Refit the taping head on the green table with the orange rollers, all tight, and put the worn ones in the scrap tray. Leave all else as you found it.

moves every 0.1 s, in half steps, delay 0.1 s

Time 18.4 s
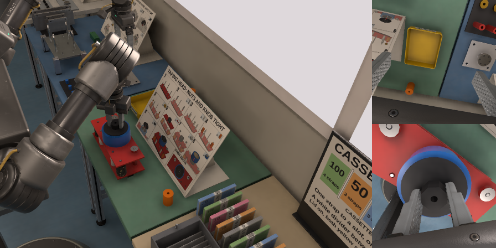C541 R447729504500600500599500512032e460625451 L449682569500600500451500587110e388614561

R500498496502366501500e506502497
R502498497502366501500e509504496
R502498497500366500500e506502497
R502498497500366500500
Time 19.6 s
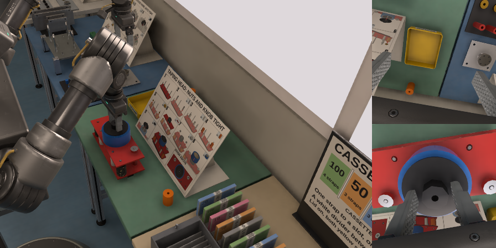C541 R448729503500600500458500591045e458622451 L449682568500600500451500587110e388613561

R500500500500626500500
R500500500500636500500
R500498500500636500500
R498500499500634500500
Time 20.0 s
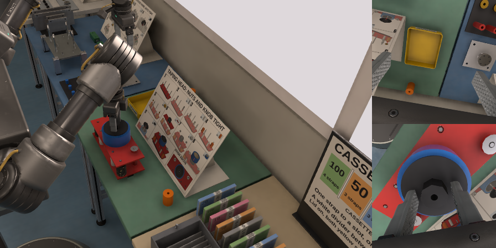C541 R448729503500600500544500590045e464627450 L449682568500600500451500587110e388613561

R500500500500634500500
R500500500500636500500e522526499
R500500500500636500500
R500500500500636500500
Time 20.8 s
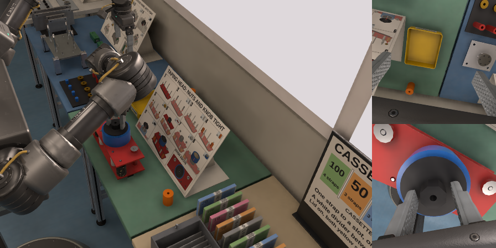C541 R448729503500600500584501446045e472638450 L449682569500600500451500587110e388614561

R500500500500634500500e506512501
R500500500499634502500e503506502
R501500498499636502500e500500500
R498500499499636502500e500500500
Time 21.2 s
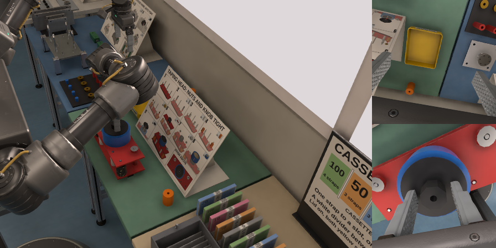C541 R447729503499600500500500400045e473640450 L449682569500600500451500587110e388613561

R500500500500634500500e497498501
R500498500500636500500e497496501
R501500498498634499500
R501500498499636502500e500500500
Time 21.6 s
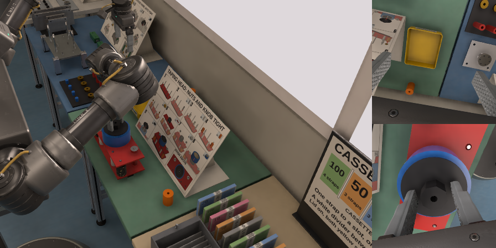C541 R448729503500600500429500430045e473640450 L449682568500600500451500587110e388613561

R500500500499634502500
R500500500500634500500e498494499
R498500499500634500500
R500500500500626500500e504508500
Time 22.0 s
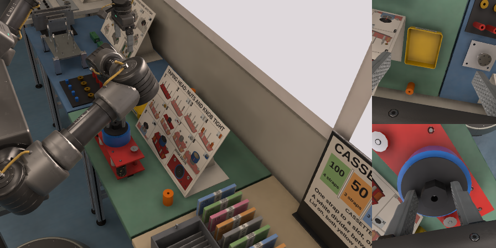C541 R448729503500600500401500511045e473641450 L449682568500600500451500587110e388613561

R500500500499586502500
R500500500500540500500
hold
R498500499500500500500
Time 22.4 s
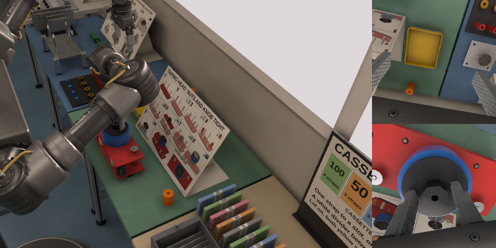C541 R448729503500600500412500548045e474642451 L449682568500600500451500587110e388613561

hold
hold
R501500498500450500460
R501500498500400500460
R500498500500370500460e486470497
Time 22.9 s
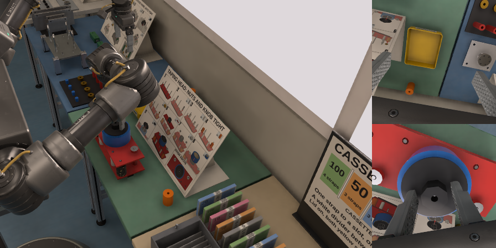C541 R448729503500600500405500531040e473641450 L449682569500600500451500587110e388613561

R501498498501366498467
R501498498501366498500
R501498498501364498500e480466498
R501498498501366498500
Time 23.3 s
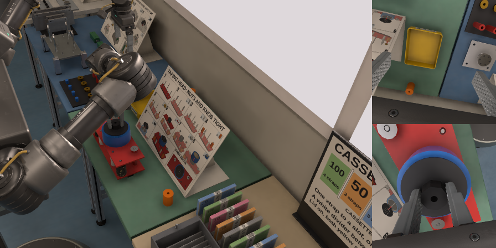C541 R448729503499600500416499445032e470635450 L449682569500600500451500587110e388613561

R501498498501366498500
R501498498503364499500
R501498498503366499500e476468498
R499498497503364499500
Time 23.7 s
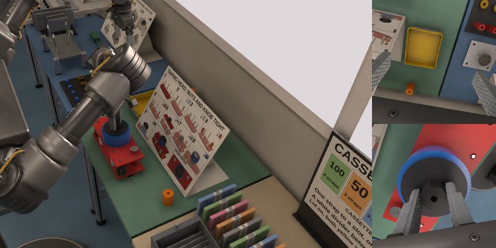C541 R448729504499600500501500400032e466630450 L449682569500600500451500587110e388613561

R499498497503366499500
R499498497502366501500
R499498497502364501500e487482499
R499498497502364501500
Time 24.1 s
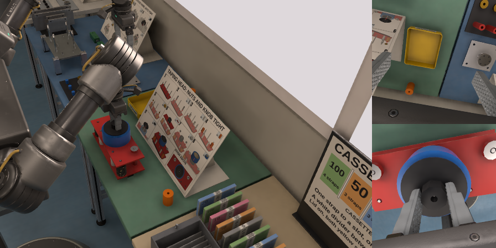C541 R448729504500600499578500438032e461625451 L449682569500600500451500587110e388613561

R499498497502366501500e500494496
R500498496502366501500e506500494
R500498496502364501500e507502495
R500498496502364501500e507502495
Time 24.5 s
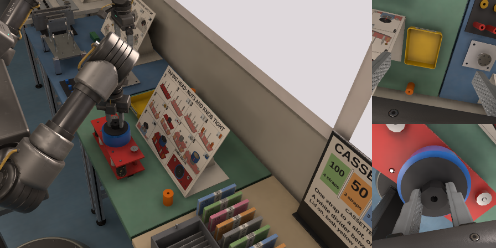C541 R447729504500600500597500522032e460625451 L449682569500600500451500587110e388613561

R502498497502366501500
R502498497502366501500e506502497
R502498497500366500500e504500498
R502498497500364500500e506502497
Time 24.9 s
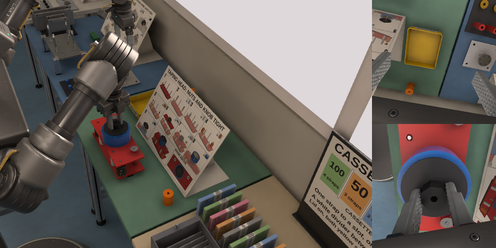C541 R447729504500600500554500584032e461625451 L449682569500600500451500587110e388613561

R502498497500364500500e504500498
R502498497500366500500e501498498
R502498497500374500514
R504498498500412500513
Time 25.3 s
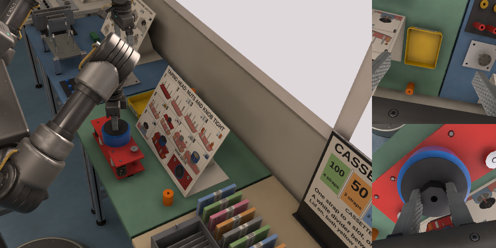C541 R447729504500600500468500595032e460624451 L449682569500600500451500587110e388613561

R504498498500464500500
R500498500500534500500
R499500502500590500500
R500500500500620500500
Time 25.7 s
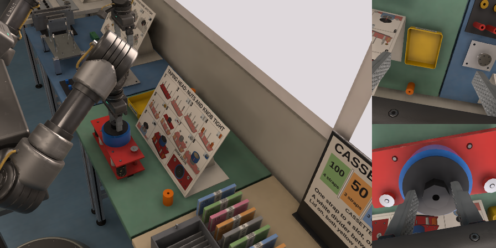C541 R448729503500600500466500594045e461624450 L449682568500600500451500587110e388613561

R500502500499628502500
R498500499500628500500
R498500499500630500500
R500498500500628500500
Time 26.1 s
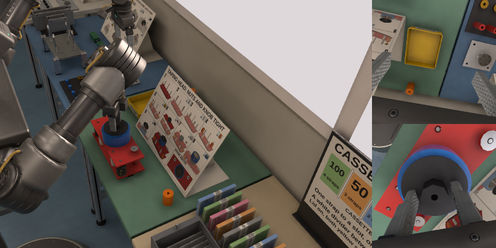C541 R448729503500600500548500588045e466630450 L449682568500600500451500587110e388613561

R500500500500628500500e519524499
R500500500500628500500
R498500499500628500500
R500500500500626500500
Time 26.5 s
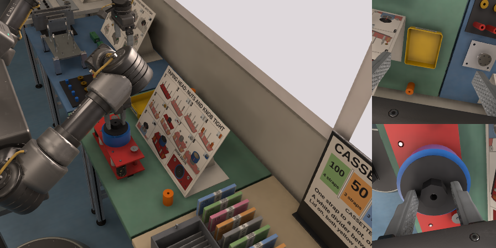C541 R448729503500600500598500521045e470635450 L449682569500600500451500587110e388613561

R500500500500628500500
R500500500499630502500
R500500500499630502500e508516502
R500500500500628500500e499500502
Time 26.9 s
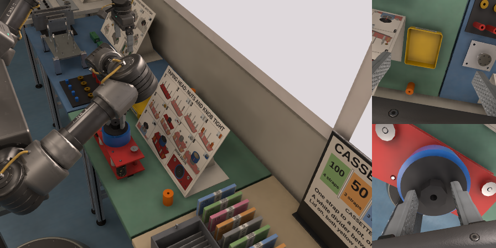C541 R448729503499600500580501440045e473640450 L449682569500600500451500587110e388613561

R501500498498628499500
R498500499500628500500e497498501
R500500500500628500500
R500500500500628500500e496494500
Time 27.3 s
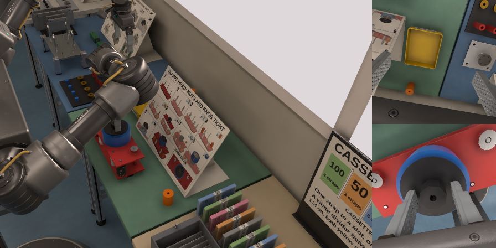C541 R448729503500600501508501400045e473640450 L449682569500600500451500587110e388614561

R498500499499628502500e500500500
R500500500499628502500e496490500
R498500499499628502500
R501500498500628500500e500500500
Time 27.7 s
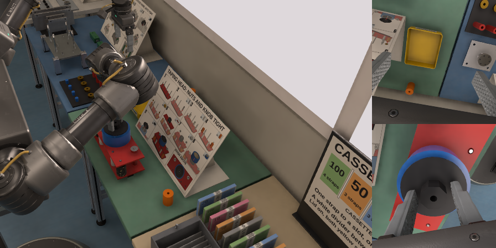C541 R448729503500600500439500421045e473640450 L449682568500600500451500587110e388613561

R501500498500630500500e500500500
R503498499500628500500
R500498500499620502500e499500502
R500500500499582502500
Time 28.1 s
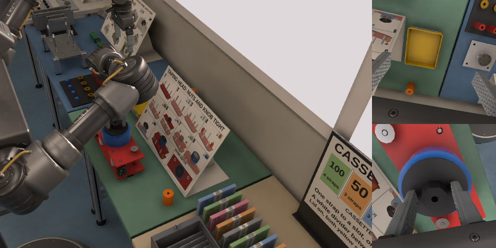C541 R448729503500600501400500494045e473641450 L449682568500600500451500587110e388613561

Re493488500
hold
hold
hold
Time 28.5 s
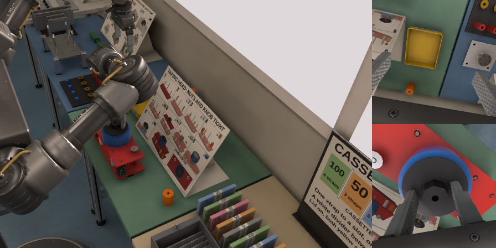C541 R448729503500600500402499519045e473639450 L449682569500600500451500587110e388613561

R498500499500452500460
R498500499501406498460
R500498500501374498460e482472499
R500498500500372500460
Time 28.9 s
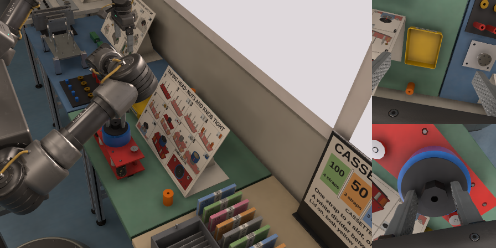C541 R448729503500600500402500481034e471637450 L449682569500600500451500587110e388613561

R500498500500372500500
R500498500500372500500e479468500
R500498500500372500500
R498498499500372500500
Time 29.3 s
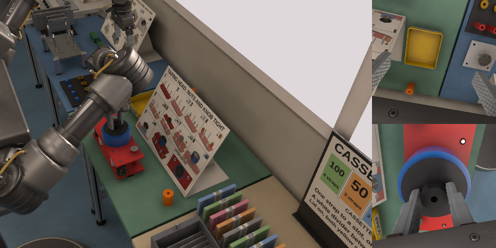C541 R448729503500600500450500414033e467631450 L450682568500600500451500587110e388613561

R498498499500374500500e478472499
R498498499500370500500
R498498499500372500500
R497498498502372501500
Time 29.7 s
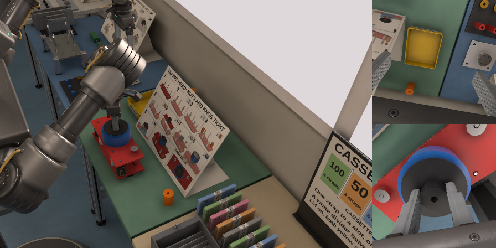C541 R448729504500600500531500405033e463626451 L449682569500600500451500587110e388613561

R498498496502372501500e488486498
R498498496502372501500e498494496
R498498496502370501500e501498498 L499498497
R500498496502370501500e506502497
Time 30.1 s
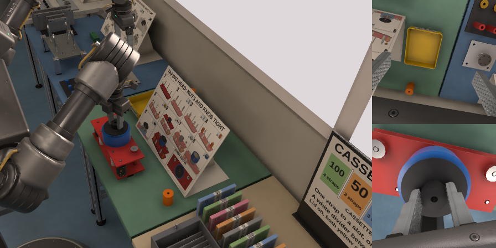C541 R448729504500600500592500460033e461624451 L449682569500600500451500587110e388613561

R500498496502372501500
R500498496502374501500e505500496
R500498496500370500500e504498498
R500498496500372500500e509504496
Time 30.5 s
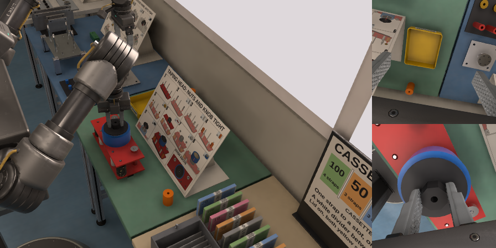C541 R447729504500600500590500543033e460624451 L449682569500600500451500587110e388613561

R502498497500372500500e505500496
R502498497500372500500e504500498
R502498497500370500500e501498498
R502498497500372500500e498498499
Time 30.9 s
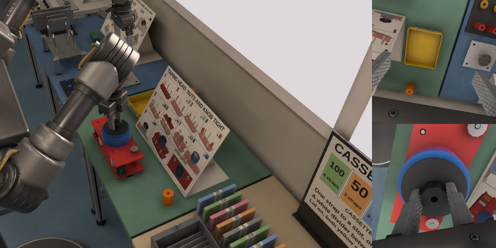C541 R447729504500600500527500596033e461624450 L449682569500600500451500587110e388613561

R503500499500372500500
R503500499500380500500
R503498499501418498500
R503498499
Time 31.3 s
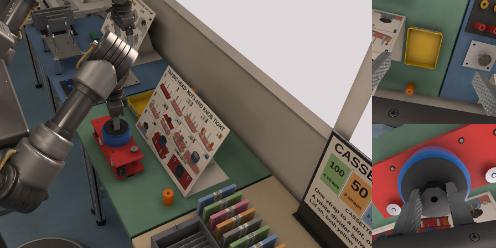C541 R447729503499600500448499585033e458622450 L449682568500600500451500587110e388613561

hold
R503500499500500500500
hold
hold
R503496499
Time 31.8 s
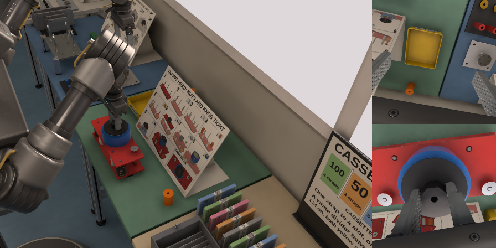C541 R447729503499600500441499581033e458622450 L449682568500600500451500587110e388613561

R503492499
R503488499
R500488500
R501490498
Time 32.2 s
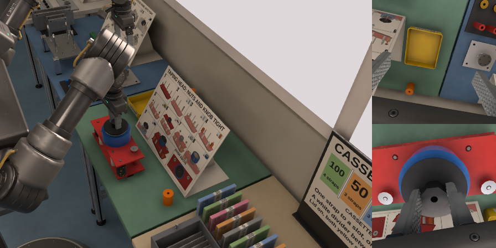C541 R447727503499600500441499581033e458621450 L449682568500600500451500587110e388613561

hold
hold
hold
R508476493500508500500
R519454483500518500500
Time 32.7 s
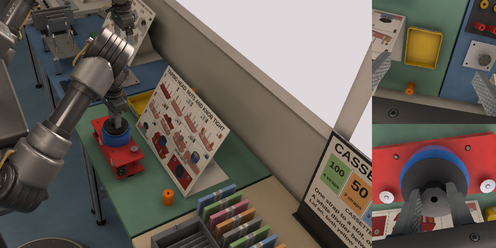C541 R448725503500600500443499582033e458620449 L449682569500600500451500587110e388613561

R546454460500536500500
R571474432500554500500
R594496413500570500500
R601510408499578502500
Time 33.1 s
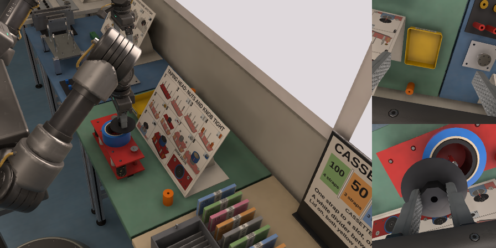C541 R460719492500600501472499596033e467616436 L449682568500600500451500587110e388613561

R602516406497584501500
R598522409497586501500e565516419
R587544421498586499500e567536432
R573572433500584500500e576570447
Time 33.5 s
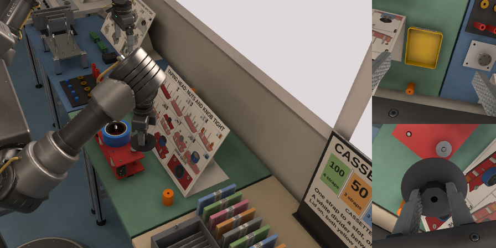C541 R479724475499600500528500596033e481620421 L449682568500600500451500587110e388613561

R553602452500584500500e574594471
R537622468498580499500e566612489
R520626486498572499500e555620504
R510616494501562498500
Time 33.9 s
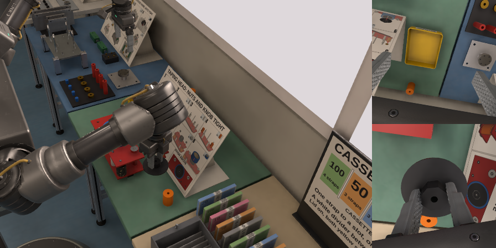C541 R487749468499600500576501564033e494641417 L450682568500600500451500587110e388614561

R503592499501546498500
R501570498501530498500
R498548499
R498532499500506500500
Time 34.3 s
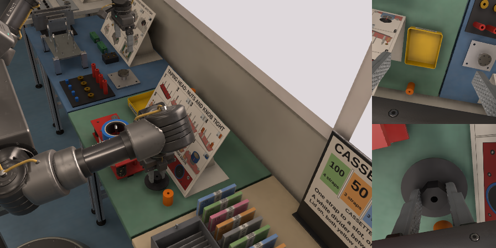C541 R487761467500600500587500549033e498654419 L449682568500600500451500587110e388613561

R497516501
R499506502500500500500
hold
R500500500
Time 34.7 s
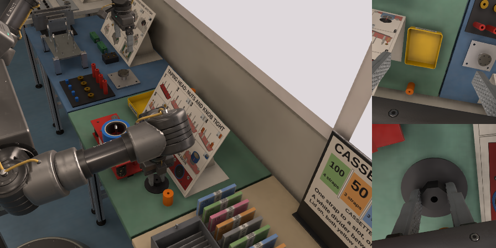C541 R487763467500600500587500549033e498656420 L449682568500600500451500587110e388613561

hold
R500500500500500500517
hold
hold
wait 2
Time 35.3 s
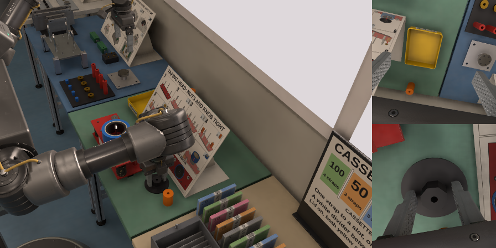C541 R487763467500600500587500549050e498656420 L449682568500600500451500587110e388613561

hold
R500484500
R498456499500502500500
R493422505500514500540
R482396515500534500540
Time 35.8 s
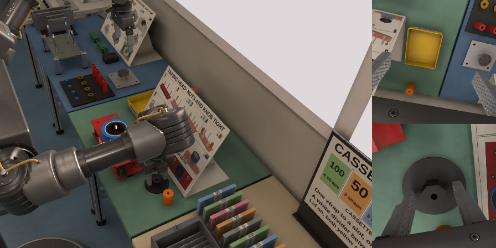C541 R487756468500600500589500547050e497651418 L450682568500600500451500587110e388613561

R467382529500552500540e471420502
R455380539500564500540
R442390550499570502540
R431404560499574502540
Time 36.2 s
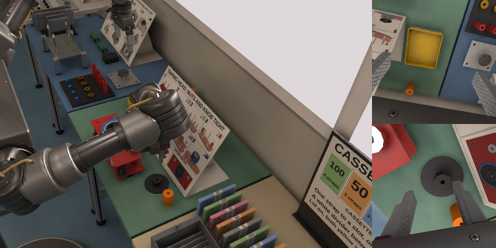C541 R480736473500600501599500515064e491636420 L449682568500600500451500587110e388613561

R420430572499574502539
R407460585499574502500
R399484592500572500500
R399496592498568499500
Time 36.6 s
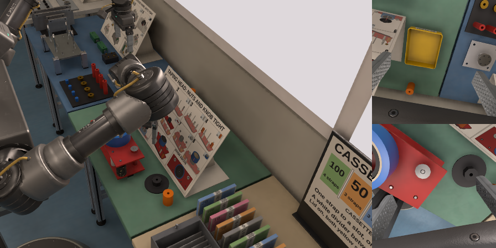C541 R465724487499600500594501467110e482633434 L449682568500600500451500587110e388613561

R409500582500556500500
R429500563500540500500e448508567
R455500539502524501500e464504542
R480500519
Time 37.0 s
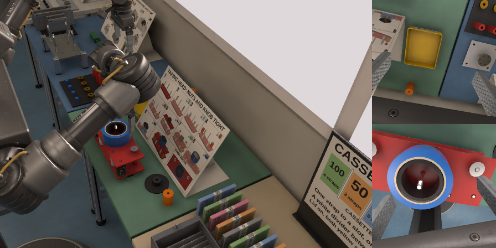C541 R448724503500600500577500436110e472635448 L449682569500600500451500587110e388613561

hold
R500500500500500500500
R501500498
R500502500
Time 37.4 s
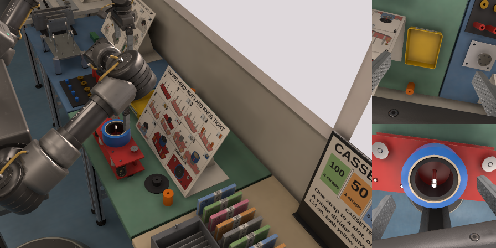C541 R447724503500600500576500435110e471635449 L450682568500600500451500587110e388613561

R502516501
R502532501
R501536498
R501532498
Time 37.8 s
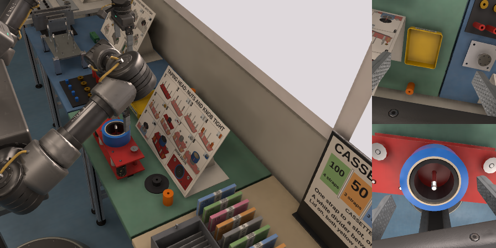C541 R447728503500600500576500435110e472639450 L449682568500600500451500587110e388613561

R500526500
R500524500
R500524500
R500526500
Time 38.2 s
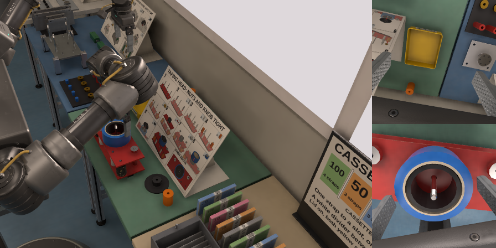C541 R448733503500600500576500435110e473642451 L449682568500600500451500587110e388613561

R500532500
R500534500500502500460
R501522498500502500460
R500508500500500500460
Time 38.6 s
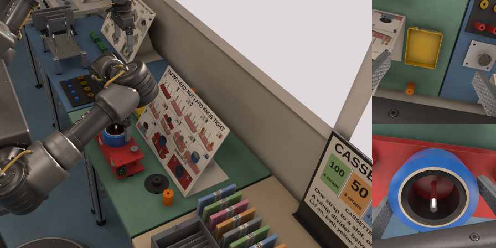C541 R448739504500600500576500435104e473646453 L449682568500600500451500587110e388613561

R501504498500500500490
R501504498500500500490
R501504498500500500490
hold
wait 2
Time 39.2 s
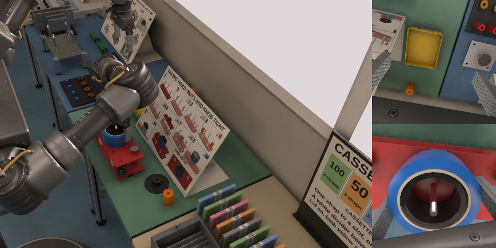C541 R448739504500600500576500435103e473646453 L449682568500600500451500587110e388613561

hold
R500478500 L501510491500528500500e492488491
R501450498 L498522480500558500500e486482488
R499424497 L495532472500588500500e485484494
R501420491500504500500 L491536467500602500460e487492502
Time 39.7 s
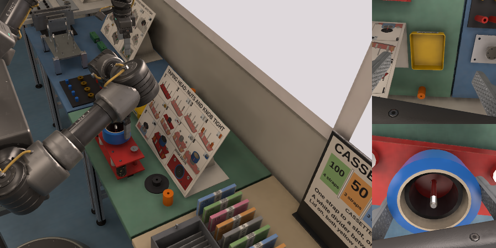C541 R448732503499600500576500435103e473641451 L449685566500600500481500598110e386611559

R511426469500516500500 L493538468500612500460e491496504
R526442439500530500500e529454438 L495540469500616500460e496508511
R542466407500544500500e545456413 L497534468500616500460e498512512
R548490384500554500500e557472401 L497532468500614500460e501518519
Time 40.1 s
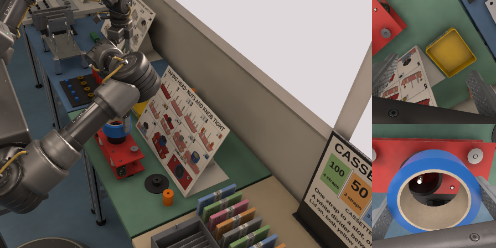C541 R452720494500600501564500423103e477632440 L448693560500600500553500585078e385612561

R550508372499560502500e566494393 L495530472500614500464e501514514
R549518371499562502500e567510391 L494530474500614500500e503520518
R550528377497566501500e562522392 L496532475500614500500
R551540379497568501500e556532394 L496532475499616502500
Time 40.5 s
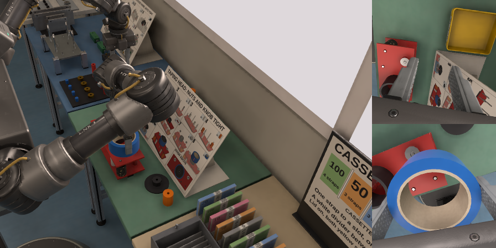C541 R463724467500600501521501402103e490632419 L447700554500600500599500515042e386615564

R547556386497568501500e551544403 L496530475500614500500e508516509
R541572392500566500500e546556411 L496528475500614500500
R538586402500564500500e543570421 L493530475498616499500
R534596413500560500500e537578431 L495530476498616499500e508516509
